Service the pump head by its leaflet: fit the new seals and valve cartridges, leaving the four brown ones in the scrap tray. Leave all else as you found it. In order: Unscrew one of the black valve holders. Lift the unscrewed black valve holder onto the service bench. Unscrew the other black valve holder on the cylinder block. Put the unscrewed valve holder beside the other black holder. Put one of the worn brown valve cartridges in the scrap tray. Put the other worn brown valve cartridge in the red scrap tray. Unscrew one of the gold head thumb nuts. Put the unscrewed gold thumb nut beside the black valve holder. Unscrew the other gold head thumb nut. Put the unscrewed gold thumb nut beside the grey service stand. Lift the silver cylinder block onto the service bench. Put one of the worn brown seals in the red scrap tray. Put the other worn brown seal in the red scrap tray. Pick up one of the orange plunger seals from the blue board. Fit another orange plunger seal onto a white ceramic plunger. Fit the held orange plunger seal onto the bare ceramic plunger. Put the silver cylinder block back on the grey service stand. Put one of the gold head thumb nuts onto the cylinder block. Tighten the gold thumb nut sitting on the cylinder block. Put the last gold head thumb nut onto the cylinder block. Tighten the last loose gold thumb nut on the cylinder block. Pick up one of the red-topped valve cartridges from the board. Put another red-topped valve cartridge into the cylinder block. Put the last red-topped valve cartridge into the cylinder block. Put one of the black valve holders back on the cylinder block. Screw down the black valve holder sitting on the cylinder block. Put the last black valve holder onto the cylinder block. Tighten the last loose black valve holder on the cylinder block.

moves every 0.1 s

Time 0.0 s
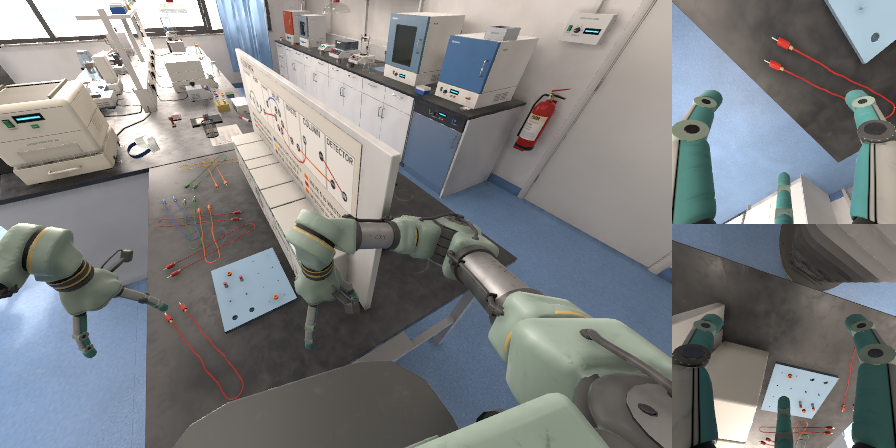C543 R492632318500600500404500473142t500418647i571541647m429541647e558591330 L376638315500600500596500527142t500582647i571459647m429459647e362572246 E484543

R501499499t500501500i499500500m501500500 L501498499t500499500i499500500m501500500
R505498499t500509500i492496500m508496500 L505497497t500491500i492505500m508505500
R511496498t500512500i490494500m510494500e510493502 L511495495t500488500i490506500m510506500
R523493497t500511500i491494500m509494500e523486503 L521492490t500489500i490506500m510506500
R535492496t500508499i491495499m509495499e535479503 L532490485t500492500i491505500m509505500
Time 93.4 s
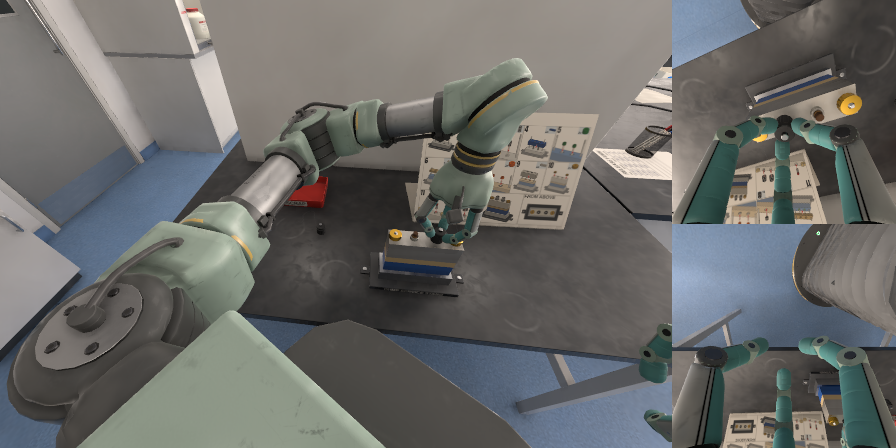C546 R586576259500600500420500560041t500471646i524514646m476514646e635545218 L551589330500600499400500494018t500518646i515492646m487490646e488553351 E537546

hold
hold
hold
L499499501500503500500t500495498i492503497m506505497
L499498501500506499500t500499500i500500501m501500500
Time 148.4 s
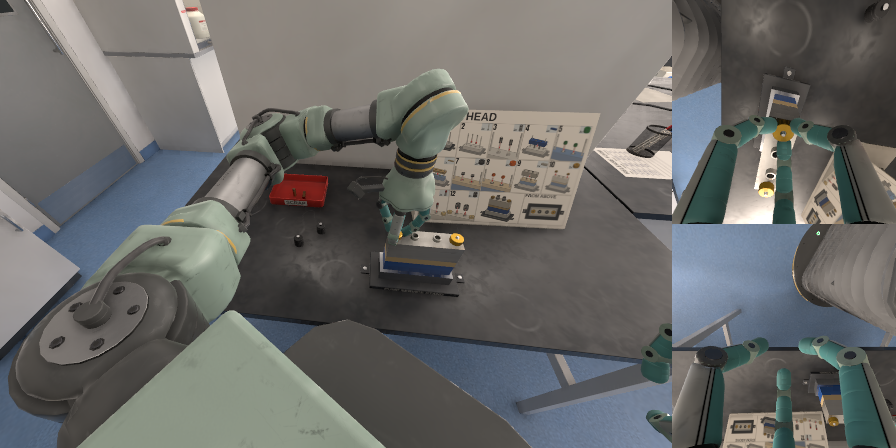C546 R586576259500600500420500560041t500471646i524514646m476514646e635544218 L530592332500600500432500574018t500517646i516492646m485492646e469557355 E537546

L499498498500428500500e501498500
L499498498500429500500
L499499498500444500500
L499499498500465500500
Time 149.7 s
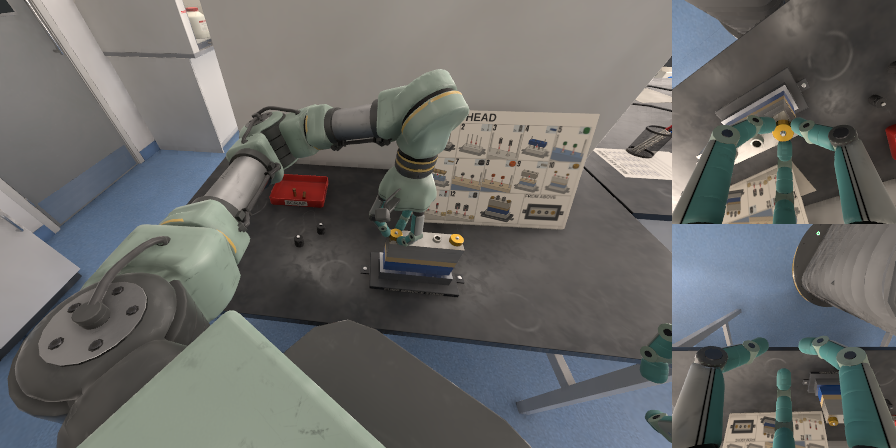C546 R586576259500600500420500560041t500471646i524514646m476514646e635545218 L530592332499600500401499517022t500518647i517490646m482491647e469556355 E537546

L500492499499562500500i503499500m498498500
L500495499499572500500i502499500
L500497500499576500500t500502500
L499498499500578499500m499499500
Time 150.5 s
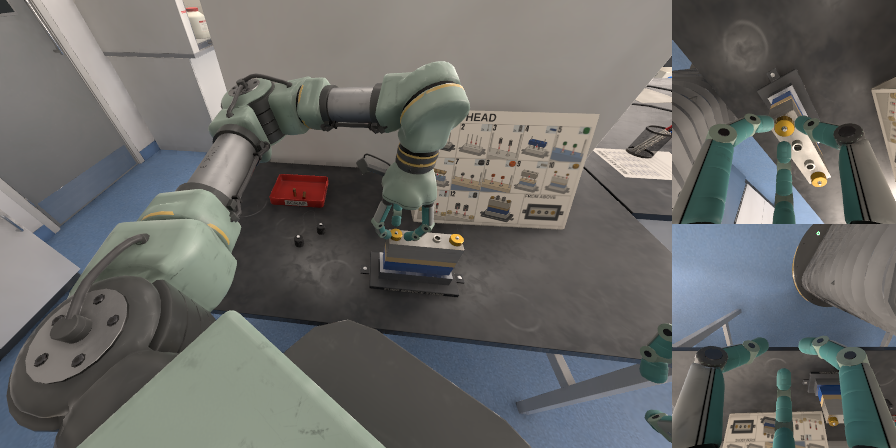C546 R586576259500600500420500560041t500471646i524514646m476514646e635545218 L530590332500600500520500598030t500523647i520489646m480489647e465542355 E537546

L499499499500578500500
L499499500500579500500
L499499500500579500500
L499499499500579500500
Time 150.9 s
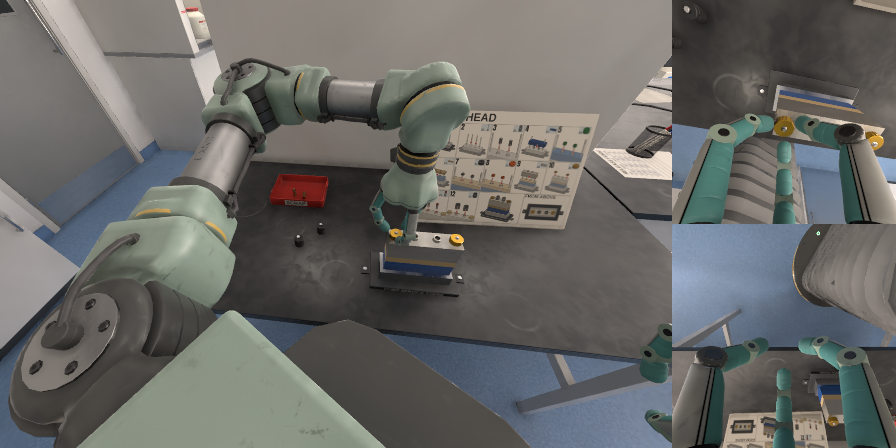C546 R586576259500600500420500560041t500471646i524514646m476514646e635545218 L530590332499600500588500547030t500523647i520489646m480489647e464537354 E537546

L499498499500579499500
L499498499500579499500
L499499500500579500500
L499499500500579500500
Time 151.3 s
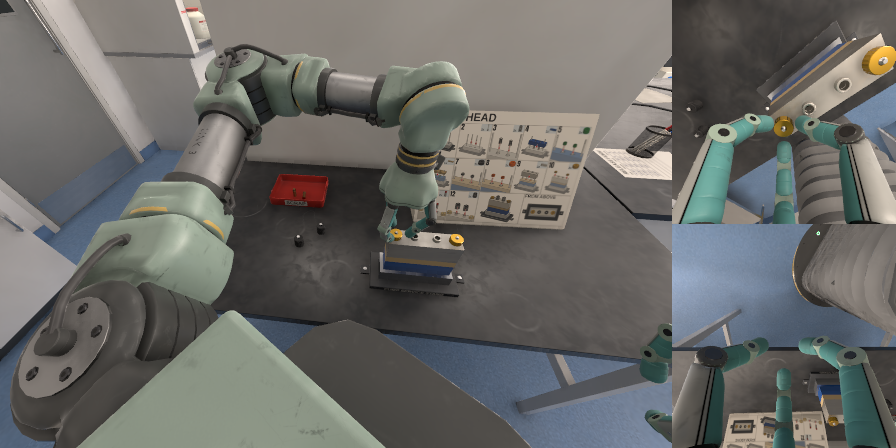C546 R586576259500600500420500560041t500471646i524514646m476514646e635545218 L530590332500600500593500463030t500523647i520489646m480489647e463532353 E537546

L500499499500579500500
L499498499500579500500
L499499499500579500500
L499501499500579500500
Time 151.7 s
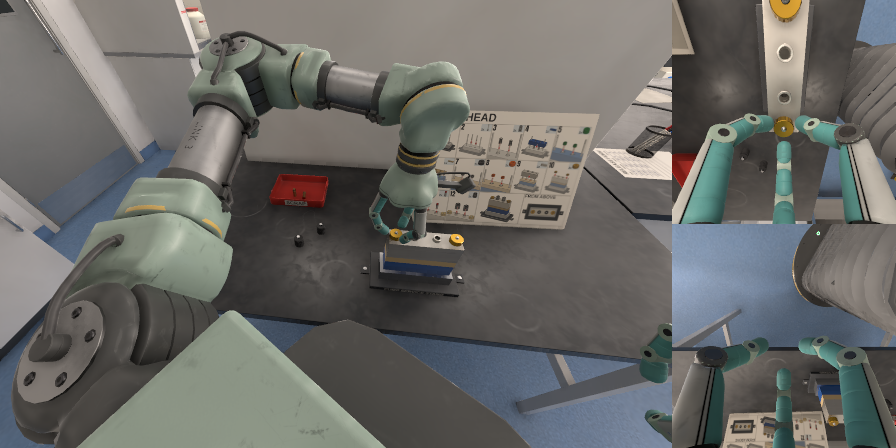C546 R586576259500600500420500560041t500471646i524514646m476514646e635545218 L530590332500600500530500405030t500523647i520489646m480489647e463528352 E537546

L499503499500578500500
L499505499500579500500
L499505500500575500500
L499504500500555500500
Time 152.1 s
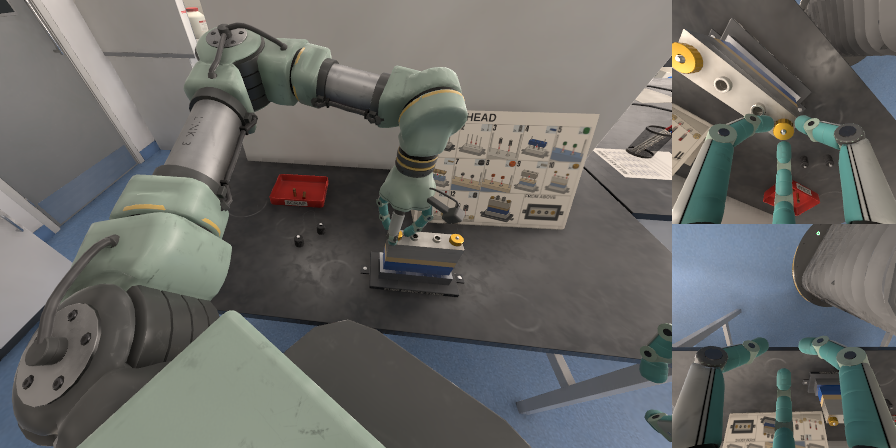C546 R586576259500600500420500560041t500471646i524514646m476514646e635545218 L530592332500600500447500415030t500523647i520489646m480489647e463526351 E537546

hold
L499500499500512500500
hold
hold
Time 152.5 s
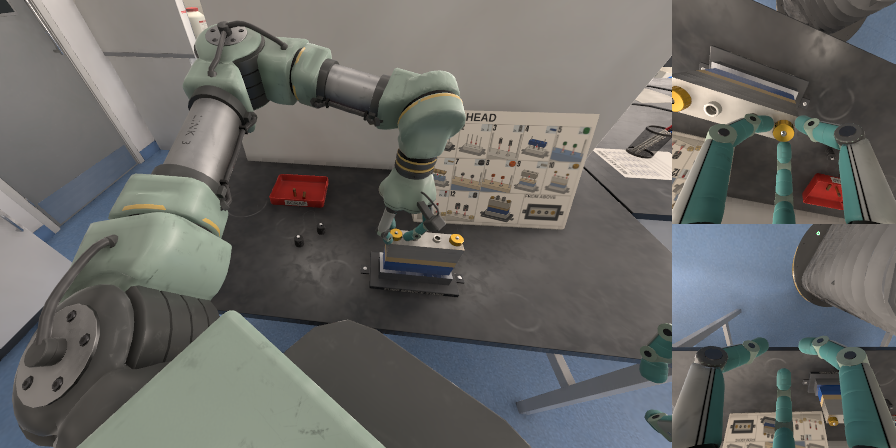C546 R586576259500600500420500560041t500471646i524514646m476514646e635545218 L530592332500600500426500432030t500523647i519489646m480489647e463525351 E537546

hold
L500499499500498500500t500495500i496502500m504502500
L500499499500496500500
L499498499500494500500t500495500m505502500
L499498499500492500500t500495500i496502500m505502500
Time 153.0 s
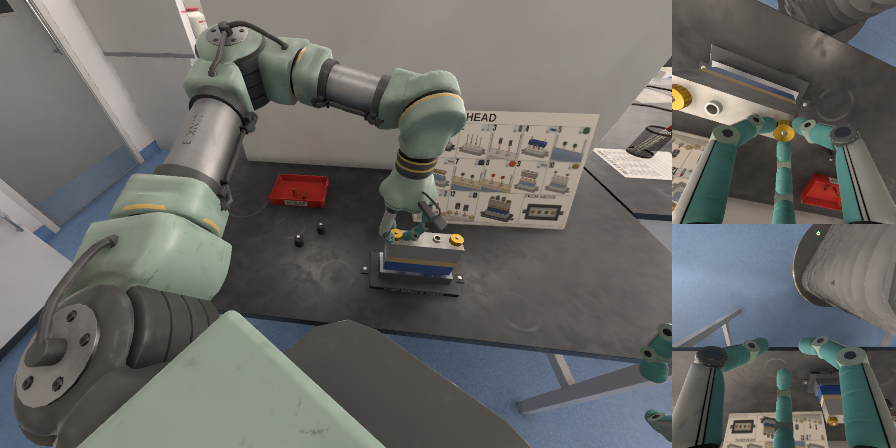C546 R586576259500600500420500560041t500471646i524514646m476514646e635545218 L530592332500600500428500430022t500519647i516491646m483490647e464525351 E537546

L499498499500481500500t500500499i496502500m501500500
L499499499500468500500t500498499i497502499m503502499
L500499499500450500500t500494497i493504496m507505496
L499499499500436500500i492503495m508506495
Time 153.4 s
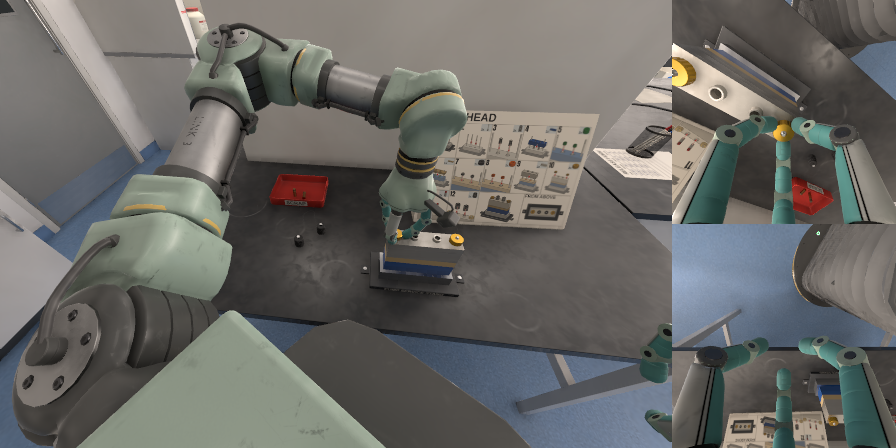C546 R586576259500600500420500560041t500471646i524514646m476514646e635545218 L530592332500600500452500412020t500518646i516493647m484490647e464526352 E537546

L499499500500427499500
L499499500500423499500t500494498i491501497m508507496
L499498499500422500500t500493497i490502496m508507495e501516504
L499498499500422500500i489502496m509508495
